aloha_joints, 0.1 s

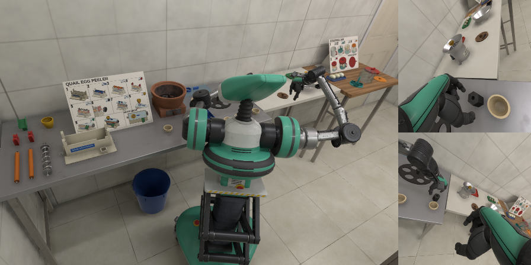R joints 98 85 -40 119 92 -93 27, 457 -334 233, 1 0 -100, 99 12 1, 29, tips 15 16 124, 15 77 125, 7 44 74, -10 40 66, -22 40 59. L joints 101 -2 -72 66 51 -78 46, 633 -143 70, 0 1 -100, -95 33 1, 34, tips 15 -13 125, 15 -80 125, 6 -44 74, -10 -40 66, -22 -39 60. Torso joints 130. Base. Camera -801 220 920, 78 -3 -63, 4 -100 9
[1.760, -0.032, -1.261, 1.155, 0.888, -1.368, 0.800, 0.35, 0.015, -0.013, 0.125, 0.015, -0.080, 0.125, 0.006, -0.044, 0.074, -0.010, -0.040, 0.066, -0.022, -0.039, 0.060, 1.708, 1.481, -0.706, 2.073, 1.610, -1.623, 0.473, 0.30, 0.015, 0.016, 0.124, 0.015, 0.077, 0.125, 0.007, 0.044, 0.074, -0.010, 0.040, 0.066, -0.022, 0.040, 0.059, 0.130, 0.000, 0.000, 0.000]

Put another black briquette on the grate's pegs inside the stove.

[1.782, -0.058, -1.314, 1.102, 0.930, -1.305, 0.794, 0.36, 0.015, -0.013, 0.124, 0.015, -0.080, 0.126, 0.006, -0.044, 0.074, -0.010, -0.040, 0.065, -0.021, -0.039, 0.059, 1.705, 1.536, -0.701, 2.068, 1.643, -1.616, 0.438, 0.30, 0.015, 0.016, 0.124, 0.015, 0.077, 0.125, 0.006, 0.043, 0.074, -0.010, 0.040, 0.065, -0.021, 0.040, 0.059, 0.130, 0.000, 0.000, 0.000]
